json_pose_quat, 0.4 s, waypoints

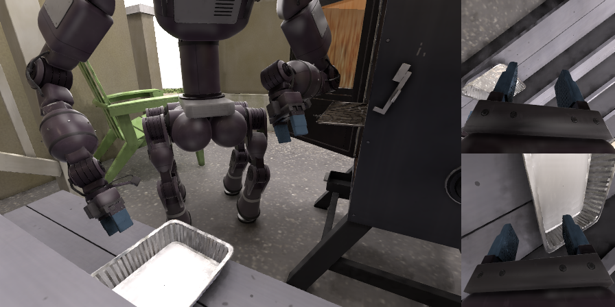R 449 -324 310, 39 36 -85, 65 55 53, 70. L 512 159 541, 53 5 -85, 83 16 53, 60. Camera 1030 -156 715, -90 25 -36, 28 96 -3
{"right": {"position": [0.449, -0.324, 0.310], "rotation": [0.105, 0.401, 0.873, 0.255], "gripper": 0.070}, "left": {"position": [0.512, 0.159, 0.541], "rotation": [0.196, 0.617, 0.737, 0.195], "gripper": 0.060}}

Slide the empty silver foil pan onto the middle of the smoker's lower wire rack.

{"right": {"position": [0.451, -0.320, 0.299], "rotation": [0.103, 0.402, 0.873, 0.254]}, "left": {"position": [0.511, 0.159, 0.539], "rotation": [0.194, 0.617, 0.737, 0.195]}}
